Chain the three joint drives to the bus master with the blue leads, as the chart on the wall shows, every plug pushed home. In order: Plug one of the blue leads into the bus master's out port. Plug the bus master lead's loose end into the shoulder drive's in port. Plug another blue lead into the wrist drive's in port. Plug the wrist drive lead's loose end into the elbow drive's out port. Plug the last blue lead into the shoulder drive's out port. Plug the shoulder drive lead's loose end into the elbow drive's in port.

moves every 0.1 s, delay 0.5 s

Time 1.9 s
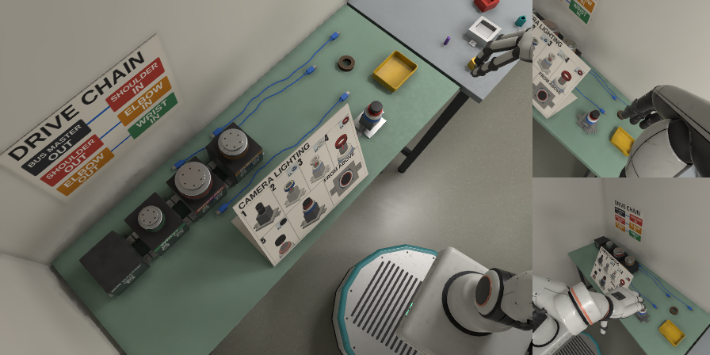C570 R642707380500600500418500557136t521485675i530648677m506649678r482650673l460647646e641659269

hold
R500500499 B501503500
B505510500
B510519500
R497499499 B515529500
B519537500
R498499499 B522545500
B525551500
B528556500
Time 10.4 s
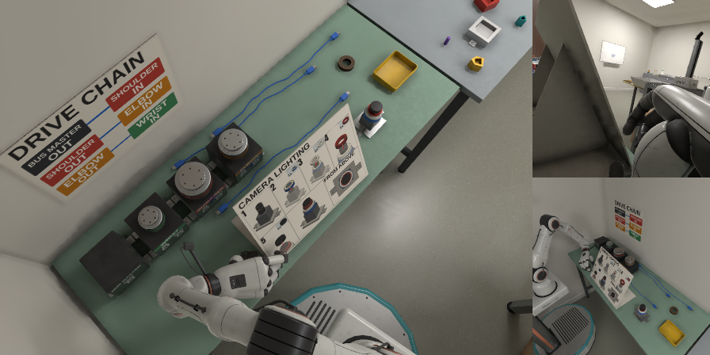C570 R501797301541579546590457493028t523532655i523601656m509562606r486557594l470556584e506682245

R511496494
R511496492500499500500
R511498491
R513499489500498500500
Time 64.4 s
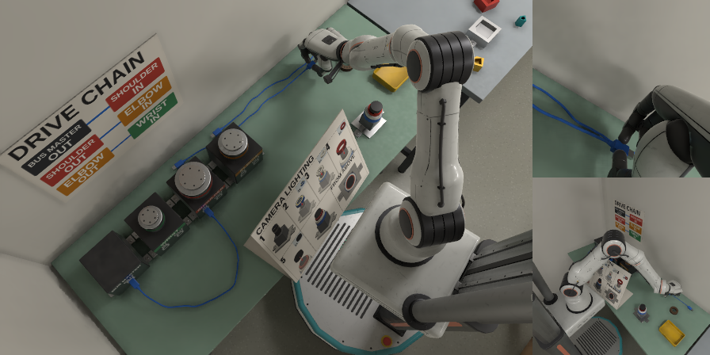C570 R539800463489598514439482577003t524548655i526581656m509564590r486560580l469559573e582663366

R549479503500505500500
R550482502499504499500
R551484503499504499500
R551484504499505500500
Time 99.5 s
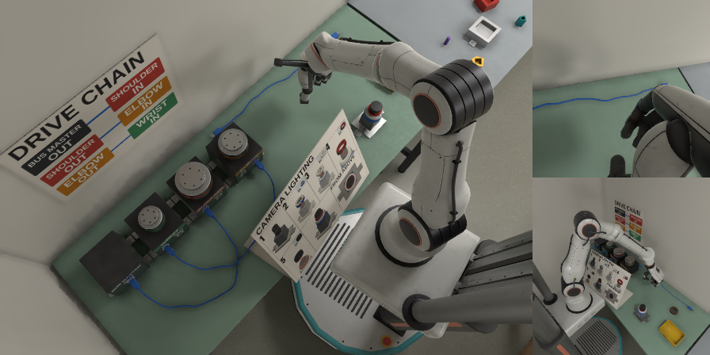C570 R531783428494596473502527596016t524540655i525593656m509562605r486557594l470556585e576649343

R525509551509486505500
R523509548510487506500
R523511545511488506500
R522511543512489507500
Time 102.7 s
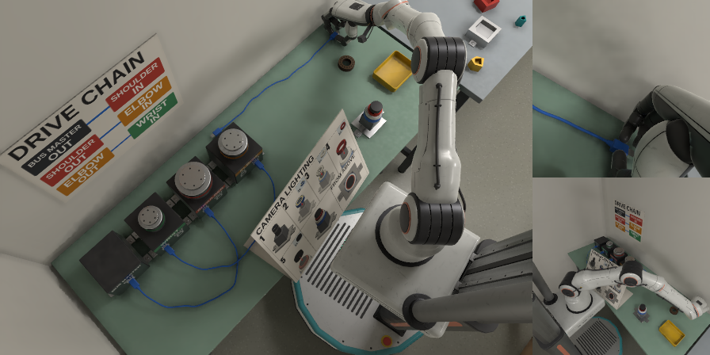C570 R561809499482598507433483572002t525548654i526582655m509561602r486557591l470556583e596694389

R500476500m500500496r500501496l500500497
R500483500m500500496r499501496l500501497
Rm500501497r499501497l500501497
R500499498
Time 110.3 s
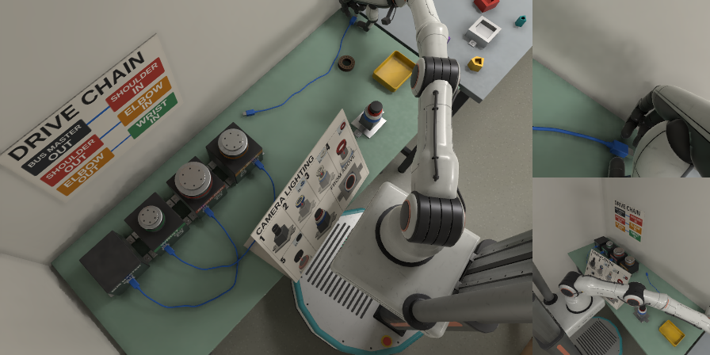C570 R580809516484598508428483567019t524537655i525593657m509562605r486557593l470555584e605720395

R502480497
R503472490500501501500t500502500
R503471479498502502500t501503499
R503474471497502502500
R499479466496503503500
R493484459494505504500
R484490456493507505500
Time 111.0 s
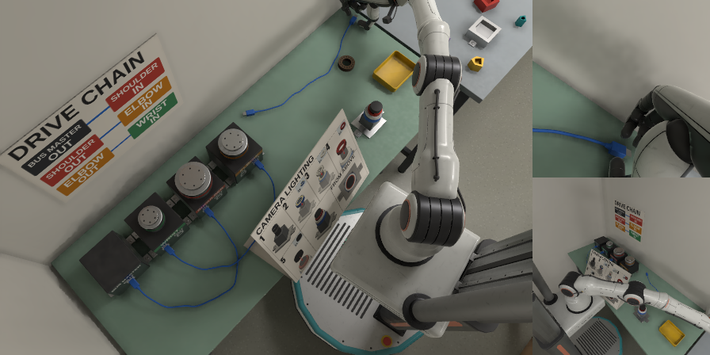C570 R580804515484598508428482567019t523537656i525593657m509562605r486557593l470555584e605712394

R470494456491508504500
R459499457489509503500
R455501459489510502500
R455502459489510502500
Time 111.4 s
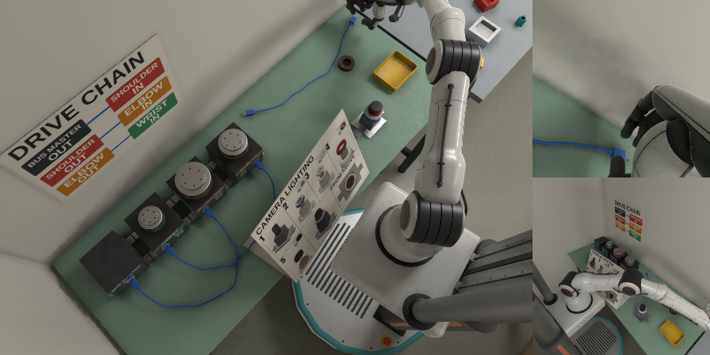C570 R580795503480598506432482571017t524540655i525593657m509562605r486557593l470555584e605690386

R455502458489510502500
R455502458490510502500
R456501459491509502500
R457501461492507502500
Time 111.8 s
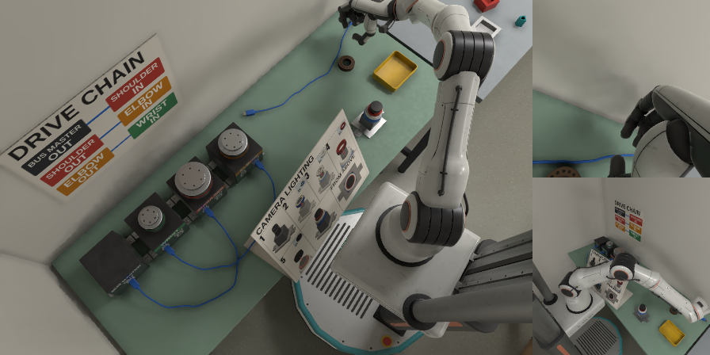C570 R567793484474597497444488582017t524540655i525593657m509562605r486557593l470555584e598674377

R456500461494505502500
R455500462495504501500
R454501461496504501500
R453503461497503501500
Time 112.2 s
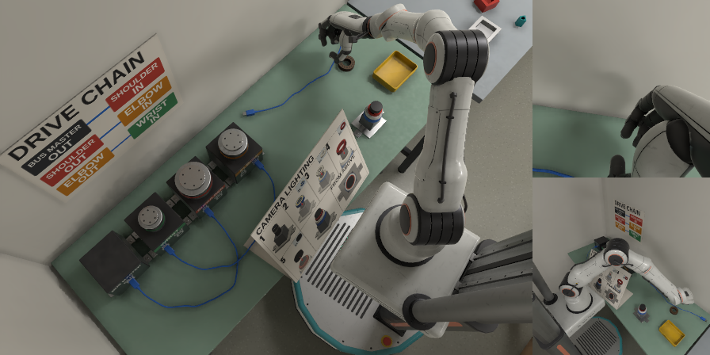C570 R547794466470594487458499591017t524540655i525593657m509562605r486557593l470555584e588665369

R454505460497502501500
R454505460497502501500
R455504460498502501500
R460503464499501501500
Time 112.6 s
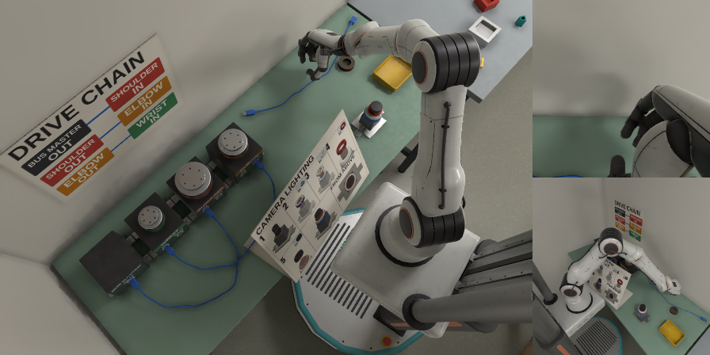C570 R527794450466592482466506594017t524540655i525593657m509562605r486557593l470555584e579659362

R466503469
R477502478499500501500
R490501489
hold
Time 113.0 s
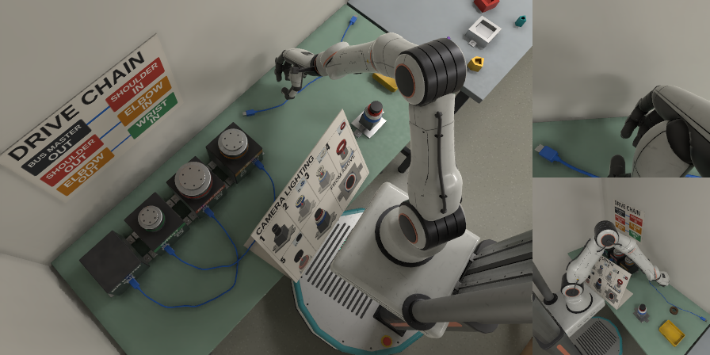C570 R506797433464591480470509595017t524540655i525593657m509562605r486557593l470555584e570657355

hold
R501499500500500500500
hold
hold
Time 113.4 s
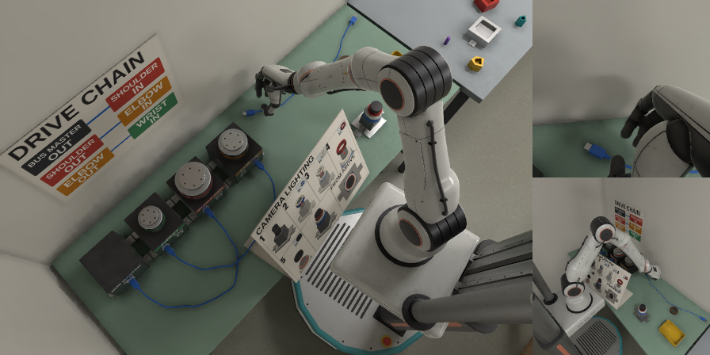C570 R493798422463591479471510595017t524540655i525593657m509562605r486557593l470555584e565657351

hold
hold
R502499500
hold
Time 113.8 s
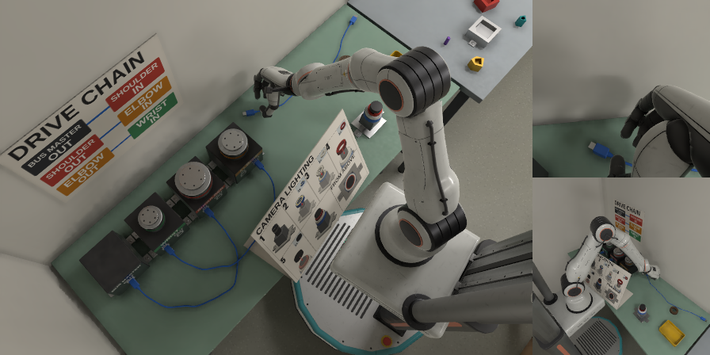C570 R493798422463591479471510595017t524540655i525593657m509562605r486557593l470555584e565657352

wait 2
R491509497500502501500
R483519495500503501500
R484522494500502500500
R489518496500502500500t500502500i500497500
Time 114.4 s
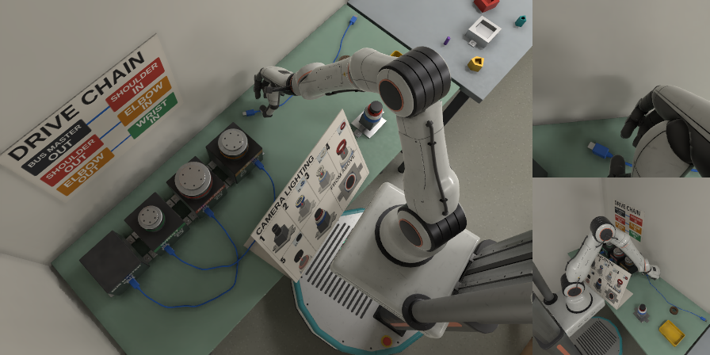C570 R494798422463591479471510595017t524540655i525593657m509562605r486557593l470555584e565657352

R495514497t500504500i500495500
R499510498i500495500
R501505499t500503500i500495500
R501501500t500502500i501495500
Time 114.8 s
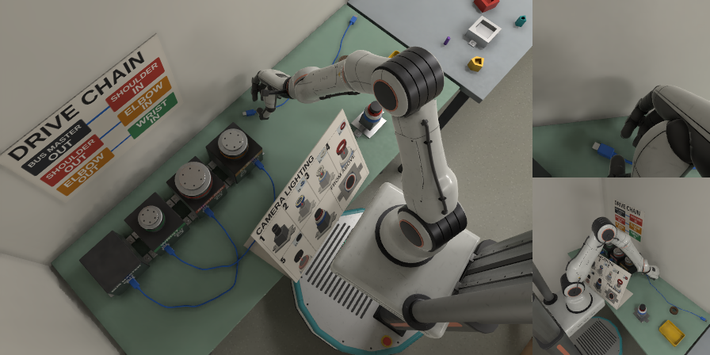C570 R489803421462590479473511596017t524540655i525593657m509562605r486557593l470555584e560661354

Rt500503500i501495500
Rt500503500i501495500
Rt500504500i500495500
Rt500500499i500498500
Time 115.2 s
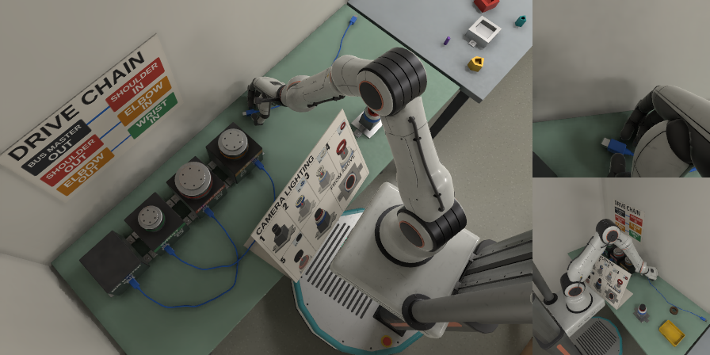C570 R487809420462590480475511596011t524543655i525589657m509562605r486557593l470555584e557663356

Rt500502498i500497498m499500499r500500499l500500499
Rt501506497i501494496m500500495r500500496l501500496
Rt501509496i501492495
R501498499m500500495r500500496l501501496
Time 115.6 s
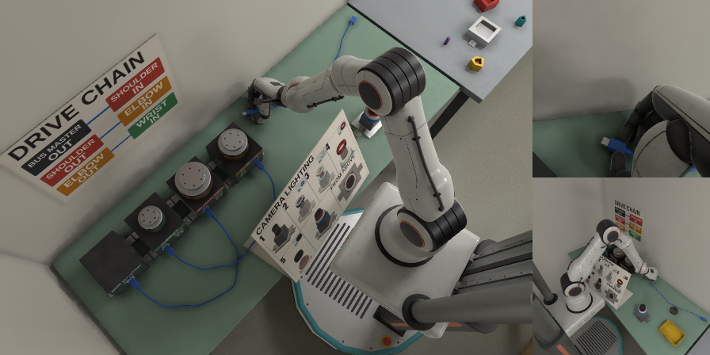C570 R487809420462590480475511596005t524546655i526583657m509562605r486557593l470555584e557664356

R501494499t501509497i502491496m500500496r500500496l501501496
R500488500m500500496r500501496
R500482500m500500496r500501496l500501497
R501480499m500500496r500501496l500501497
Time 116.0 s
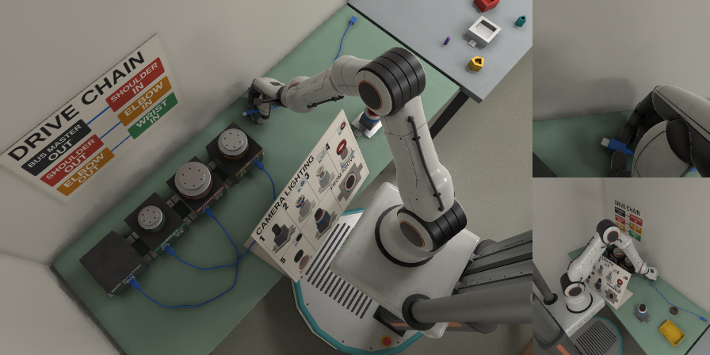C570 R487810420462590480475511596003t525547654i526581656m509562602r486557591l470556582e557664356

R501487499i501490495m500500496r500501496l500501497
Rm500500496l500501497
R501500499m500501496r499502498
hold
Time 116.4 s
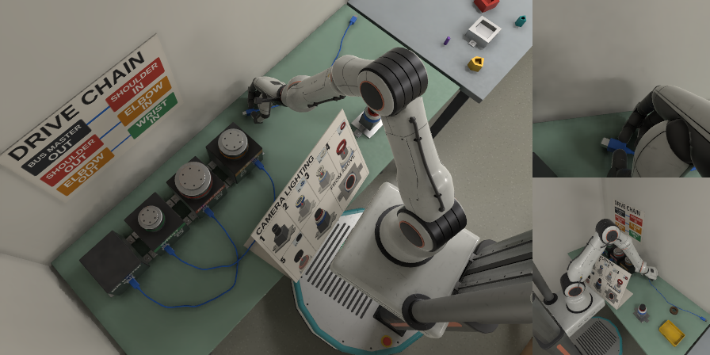C570 R487806420462590480475511596002t525549654i526581656m509562596r486557586l470557577e559661354

R501498499t501510496i502489494m500501499r499502499l500501499
R503492496498500502500t501513495i503486492r500502499
R506486493496500503500r500502499
R508481490494501503500t501514495i503485492
